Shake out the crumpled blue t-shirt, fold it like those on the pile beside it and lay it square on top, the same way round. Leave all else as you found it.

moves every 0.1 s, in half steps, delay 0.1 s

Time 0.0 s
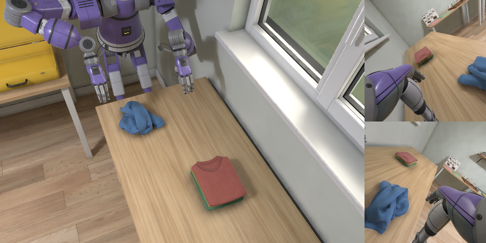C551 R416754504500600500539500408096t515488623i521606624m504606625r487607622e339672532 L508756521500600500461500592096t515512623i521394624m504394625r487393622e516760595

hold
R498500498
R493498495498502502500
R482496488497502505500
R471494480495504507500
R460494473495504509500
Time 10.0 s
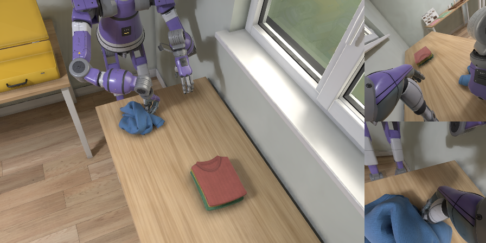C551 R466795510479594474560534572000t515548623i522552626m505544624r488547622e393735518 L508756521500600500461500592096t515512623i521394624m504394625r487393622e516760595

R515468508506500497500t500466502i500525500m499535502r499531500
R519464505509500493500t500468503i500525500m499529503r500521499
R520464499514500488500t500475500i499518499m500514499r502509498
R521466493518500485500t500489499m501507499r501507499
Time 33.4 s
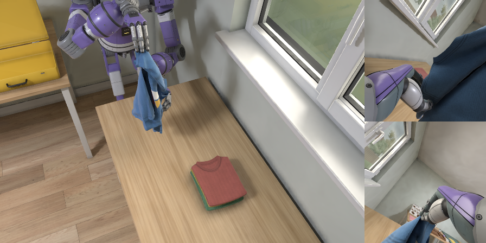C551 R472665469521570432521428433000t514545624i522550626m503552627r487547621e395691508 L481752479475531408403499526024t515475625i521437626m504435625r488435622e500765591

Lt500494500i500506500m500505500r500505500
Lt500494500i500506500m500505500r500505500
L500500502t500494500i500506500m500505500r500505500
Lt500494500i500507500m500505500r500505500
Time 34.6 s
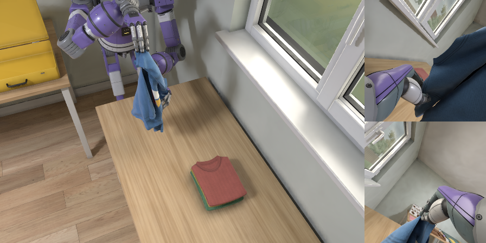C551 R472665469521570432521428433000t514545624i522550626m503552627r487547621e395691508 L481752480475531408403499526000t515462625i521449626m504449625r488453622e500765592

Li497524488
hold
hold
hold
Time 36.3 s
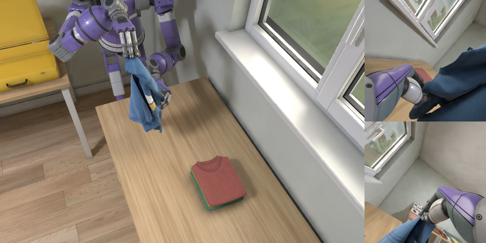C551 R461671467523572434523430432000t514545624i522550626m503552627r487547621e382696508 L481752480475531408403499526000t516462625i521448626m507450625r488453622e501766592

R444540491506494503500
R447540493504494501500
R455536496504496501500e440516518
R465532497504496501500
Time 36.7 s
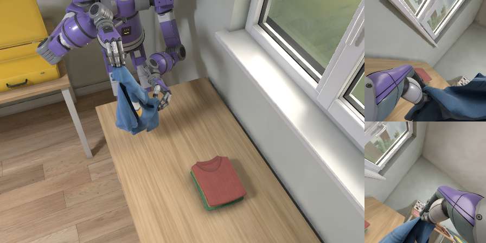C551 R449680465525574438527433431000t514545624i522550626m503552627r487547621e368703511 L481752480475531408403499526000t516462625i521448626m507450625r488453622e501766592

R471528498504496501500
R484514500
hold
R502500500
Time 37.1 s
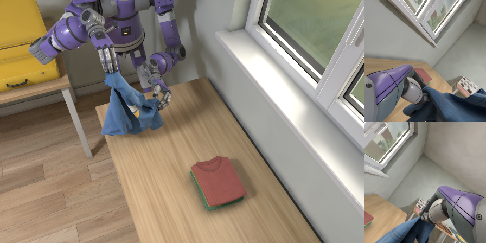C551 R443685465525576440530435430000t513545624i522550626m503552627r487547621e359705514 L481752480475531408403499526000t516462625i521448626m507450625r488453622e501766592

hold
hold
hold
hold
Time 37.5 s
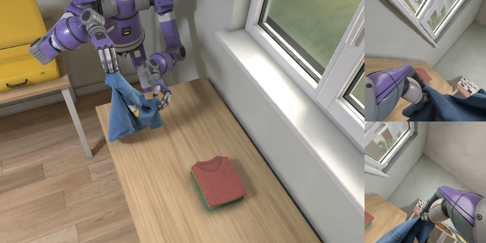C551 R443685465525576440530435430000t513545624i522550626m503552627r487547621e360705514 L481752480475531408403499526000t516462625i521448626m507450625r488453622e501766592

hold
L500498498
L499490496502504498500
L501478492503506494500e522484483
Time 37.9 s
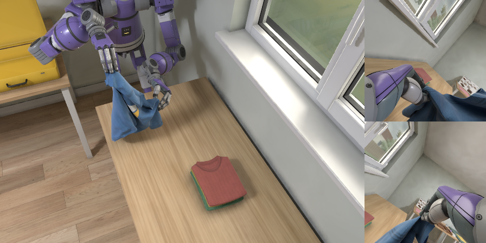C551 R443685465525576440530435430000t513545624i522550626m503552627r487547621e360705514 L481752479475531408403499526000t516462625i521448626m507450625r488453622e500766592

L500468488505508491500e533474473
L500458486507512489500e540466468
L502452486510516484500e546458465
L504444483511518480500e551446463
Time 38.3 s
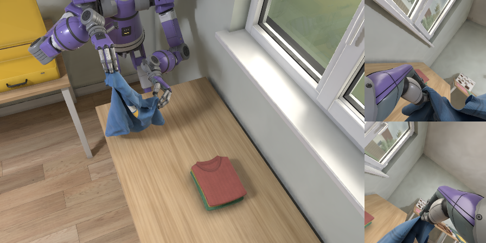C551 R443685465525576440529435430000t513545624i522550626m503552627r487547621e360705514 L481745477471536411405504532000t516462625i521448626m507450625r488453622e507760587

L506438485511520476500e559434460
L511432488512520472500e565422461
L515432492514520468500e564414467
L522424497513522462500e567402473
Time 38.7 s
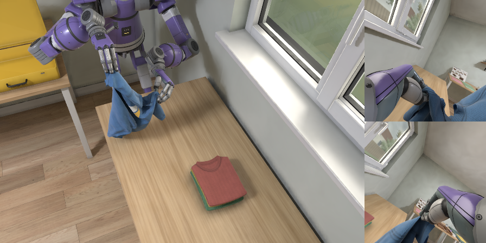C551 R443686465525576440530435430000t513545624i522550626m503552627r487547621e360705514 L482733474467548419413517546000t516462625i521448626m507450625r488453622e519747578

L529430502515520460500e565398485
L537426507514518456500e562390494
L544422514512516452500e559386506
L550426523511512450500e553392517
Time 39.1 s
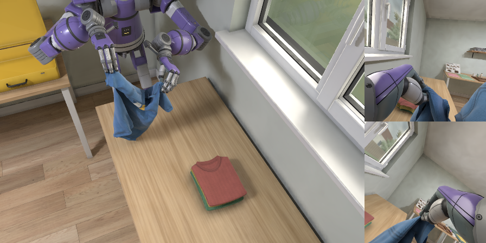C551 R443685465525576440529435430000t513545624i522550626m503552627r487547621e360705514 L489717475474566429429537560000t516462625i521448626m507450625r488453622e533724574

L554426529510508452500e546396528
L559428534508506455500e542402539
L502504500500500500500
hold
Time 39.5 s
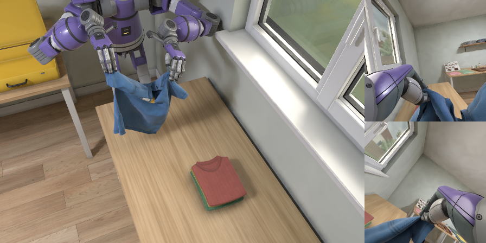C551 R442685465525576440529435430000t513545624i522550626m503552627r487547621e359705514 L496707478487574434444549566000t516462625i521448626m507450625r488453622e540709577

R502502500 L500500500
hold
hold
hold
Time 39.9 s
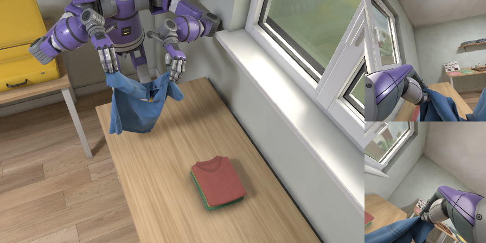C551 R443686465525576440529435430000t513545624i522550626m503552627r487547621e360705514 L496707478488574434444550566000t516462625i521448626m507450625r488453622e540709577

hold
hold
hold
hold
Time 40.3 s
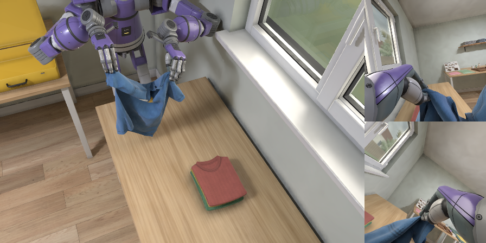C551 R443686465525576440529435430000t513545624i522550626m503552627r487547621e360705514 L496707478488574434444550566000t516462625i521448626m507450625r488453622e540709577

Le491522495
Le479554491
Le468572486
Le457576484
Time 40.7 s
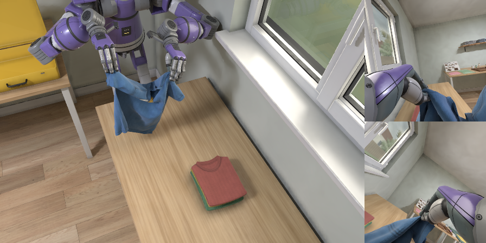C551 R443686465525576440530435430000t513545624i522550626m503552627r487547621e360705514 L496707478488574434444550566000t516462625i521448626m507450625r488453622e538714576

Le451574484
Le443568484
Le437566482
Le429560483
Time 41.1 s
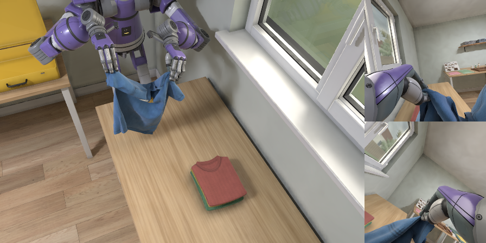C551 R443685465525576440529435430000t513545624i522550626m503552627r487547621e360705514 L496707478487574434444550566000t516462625i521448626m507450625r488453622e528731572

Le423554482
Le419548483
Le415540483
Le438524488
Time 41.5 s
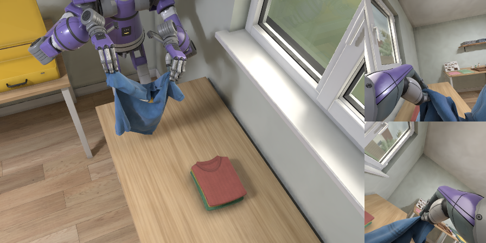C551 R443686465525576440530435430000t513545624i522550626m503552627r487547621e360705514 L496707478487574434444549566000t516462625i521448626m507450625r488453622e511743569

hold
hold
hold
hold
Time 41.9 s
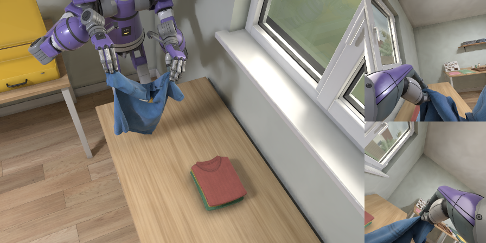C551 R443686465525576440530435430000t513545624i522550626m503552627r487547621e360705514 L496707478488574434444550566000t516462625i521448626m507450625r488453622e503746568

hold
hold
hold
hold
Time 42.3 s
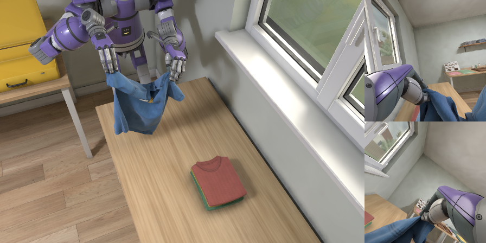C551 R443686465525576440529435430000t513545624i522550626m503552627r487547621e360705514 L496707478488574434444550566000t516462625i521448626m507450625r488453622e504746567

R500502498498500500500 L507492505499498496500
R499504496498500498500 L516486510499498492500e527490504
R497504496496500499500 L522480515498498488500e546482510
R497506496496500499500 L527478519496496486500e552480511
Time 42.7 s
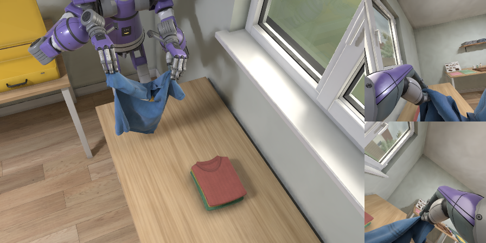C551 R443686465526575440529434430000t513545624i522550626m503552627r487547621e359706515 L498706479491574433445552565000t516462625i521448626m507450625r488453622e506745568

R497506496494500497500 L529474520496494484500e544482510
R497508494494500497500 L531472522496494482500
R497506492494500497500 L534466524495496480500t504460478
R497510492494500497500 L536468523497496480500
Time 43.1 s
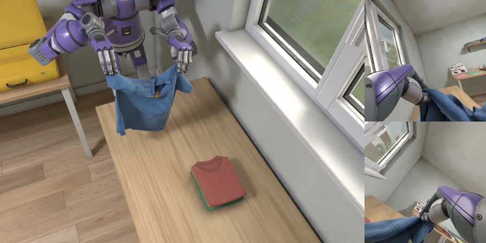C551 R442687464527572436528431433000t513545624i522550626m503552627r487547621e357708516 L504700483502572431449560561000t516462625i521448626m507450625r488453622e515741570

R497508492494500497500 L534468524497494480500
R497508492494500497500 L534468524495494480500
R497508494494500497500 L531472522496494482500
R497508494494500499500 L527476521496494484500
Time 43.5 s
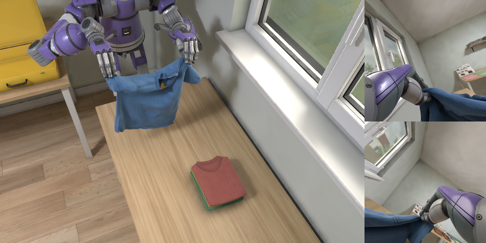C551 R442689462529569433526427437000t513545624i522550626m503552627r487547621e355710517 L512693489515569429456569558000t516462625i521448626m507450625r488453622e522738572

R497504494496500499500 L523480517496496486500
R497504494498500498500 L518482512499498490500
L509490507499498494500
hold
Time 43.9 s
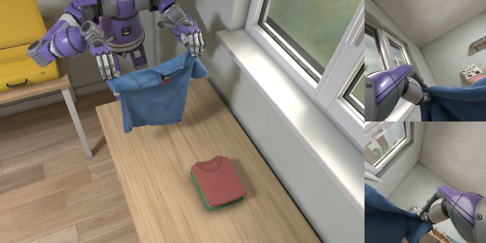C551 R441690461530566431526425439000t513545624i522550626m503552627r487547621e354712518 L518688492524565428462574555000t516462625i521448626m507450625r488453622e526736574

hold
hold
hold
hold
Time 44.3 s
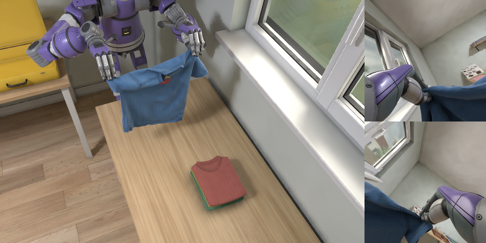C551 R441690460530566431525425439000t513545624i522550626m503552627r487547621e354712518 L518688492525565428462575554000t516462625i521448626m507450625r488453622e526736575

hold
hold
hold
hold
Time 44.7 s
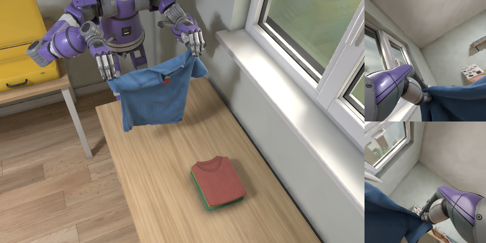C551 R441690460530566431525425439000t513545624i522550626m503552627r487547621e354712518 L518688492525565428462575554000t516462625i521448626m507450625r488453622e526736575

hold
hold
hold
hold
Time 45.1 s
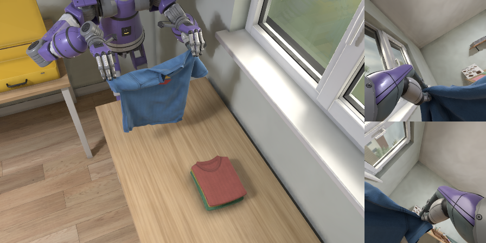C551 R441690460530566431525425439000t513545624i522550626m503552627r487547621e354712518 L518688492525565428462575554000t516462625i521448626m507450625r488453622e526736575

hold
hold
hold
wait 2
B498500500
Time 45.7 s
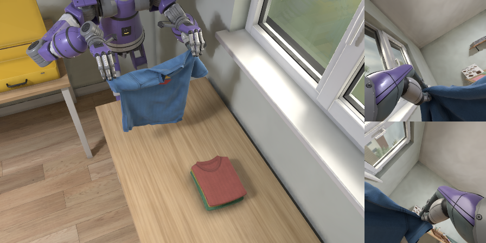C551 R441690460530566431525425439000t513545624i522550626m503552627r487547621e354712518 L518688492525565428462575554000t516462625i521448626m507450625r488453622e526736575

B490498500
B477496500
B464494500
B454492500
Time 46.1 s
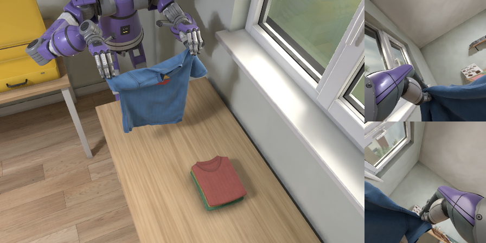C551 R438691465530566431526425439000t513545624i522550626m503552627r487547621e352712522 L515688497525565428462575555000t516462625i521448626m507450625r488453622e523736579

B445490500
B441490500
B440490500
B442490499
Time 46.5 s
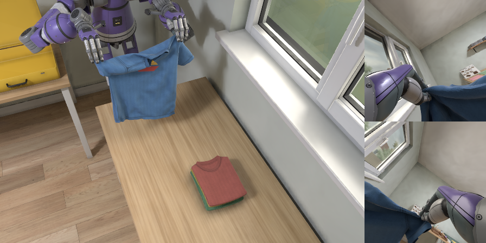C551 R424690487530566431525425439000t513545624i522550626m503552627r487547621e339712542 L501688519525565428462575554000t516462625i521448626m507450625r488453622e511736598

B446491499
B454492500
B463493501
B476496500
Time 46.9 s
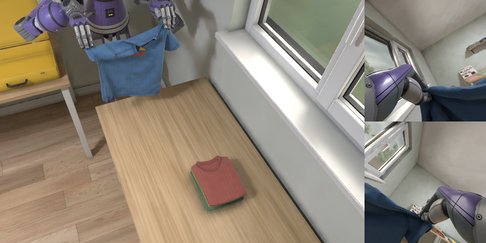C551 R411690507530566431525425439000t513545624i522550626m503552627r487547621e326712562 L488687539525564428462575554000t516462625i521448626m507450625r488453622e498736618

B489498500
hold
L505504493
hold
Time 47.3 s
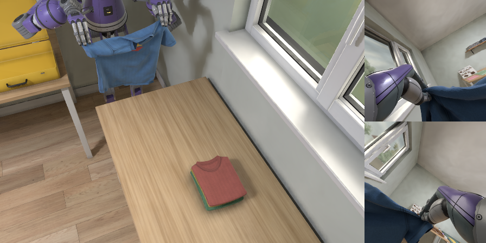C551 R409690510530566431525425439000t513545624i522550626m503552627r487547621e322712568 L486688542525565428462575554000t516462625i521448626m507450625r488453622e494736624

hold
hold
hold
hold
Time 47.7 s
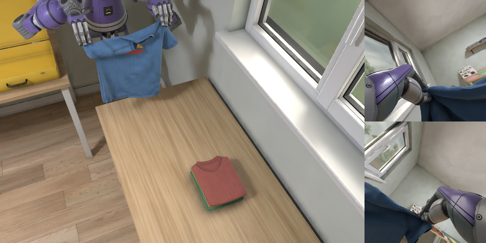C551 R409690510530566431525425439000t513545624i522550626m503552627r487547621e322712567 L486688542525565428462575554000t516462625i521448626m507450625r488453622e494736624

hold
hold
hold
hold
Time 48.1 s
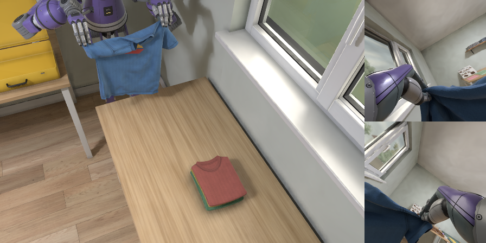C551 R409690510530566431525425439000t513545624i522550626m503552627r487547621e322712568 L486688542525565428462575554000t516462625i521448626m507450625r488453622e494736624

hold
hold
hold
hold
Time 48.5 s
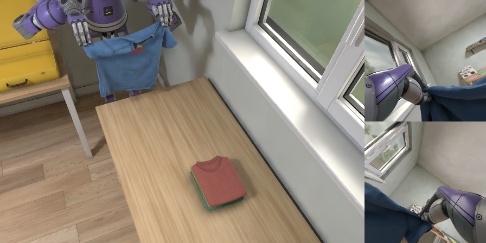C551 R409690510530566431525425439000t513545624i522550626m503552627r487547621e322712568 L486688542525565428462575554000t516462625i521448626m507450625r488453622e494736624

hold
hold
hold
hold
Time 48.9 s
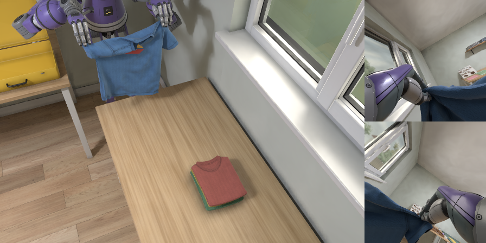C551 R409690510530566431525425439000t513545624i522550626m503552627r487547621e322712568 L486688542525565428462575554000t516462625i521448626m507450625r488453622e494736624

hold
hold
hold
hold
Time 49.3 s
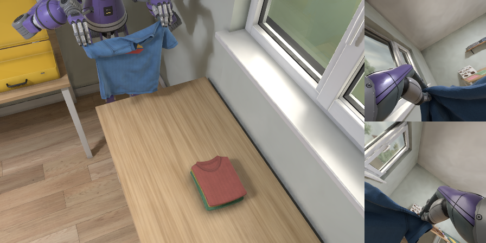C551 R409690510530566431525425439000t513545624i522550626m503552627r487547621e322712568 L486688542525565428462575554000t516462625i521448626m507450625r488453622e494736624

hold
hold
hold
hold
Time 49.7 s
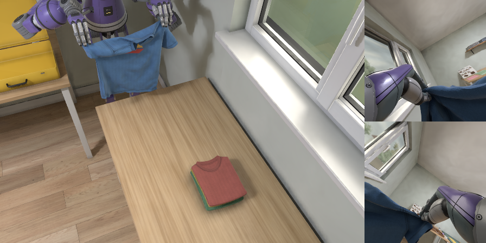C551 R409690510530566431525425439000t513545624i522550626m503552627r487547621e322712568 L486688542525565428462575554000t516462625i521448626m507450625r488453622e494736624

hold
hold
hold
hold
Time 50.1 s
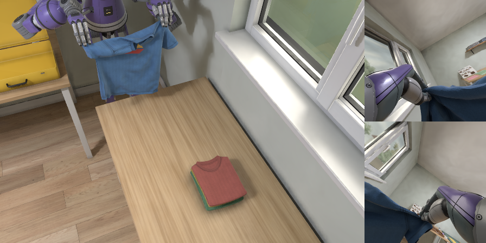C551 R409690510530566431525425439000t513545624i522550626m503552627r487547621e322712568 L486688542525565428462575554000t516462625i521448626m507450625r488453622e494736624

hold
hold
hold
hold
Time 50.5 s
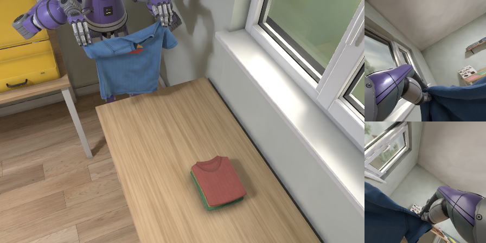C551 R409690510530566431525425439000t513545624i522550626m503552627r487547621e322712568 L486688542525565428462575554000t516462625i521448626m507450625r488453622e494736624

hold
hold
R504506487 L505466489
R509504477 L509432481
R504470485 L505416489
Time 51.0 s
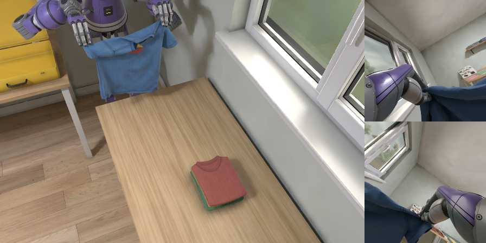C551 R410690509530566431525425439000t513545624i522550626m503552627r487547621e323712567 L487685541525565428462575554000t516462625i521448626m507450625r488453622e494734622

R498438502 L496418503
R497450508 L495448509
R502498498 L502498498
R520600453e501546508 L524598452e501568534
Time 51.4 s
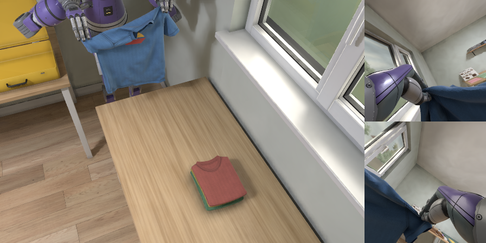C551 R410682508530566431525425439000t513545624i522550626m503552627r487547621e326708565 L487669540525565428462575554000t516462625i521448626m507450625r488453622e493722615

R535678416e508582515 L539674416e494610559
R528638440 L528638438e492580545
R506534487 L506534487
R478402545 L480400549
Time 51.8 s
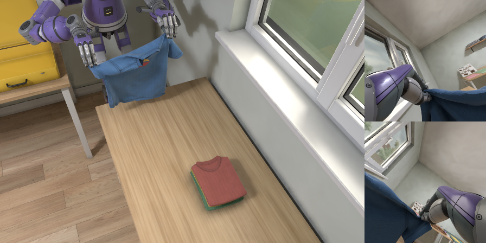C551 R415708496529566431526425439000t513545624i522550626m503552627r487547621e327720567 L492695528525565429462575555000t516462625i521448626m507450625r488453622e492737623

R462324580e486416486 L465322586
R470368561e492430489 L473364566
R494476513t507532481e498484498 L494474513
R523598444e505548507 L525602446
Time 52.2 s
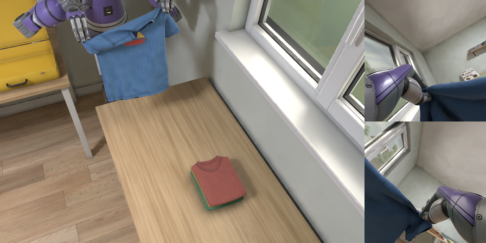C551 R410682508530565430525424440000t513548623i522547624m503553627r487547621e325708565 L487669541525564427463576554000t516462625i521448626m507450625r488453622e494722615

R538676406e518584512 L542680409
R529640433 L531642433
R508548483 L508546483
R488468530 L486466528
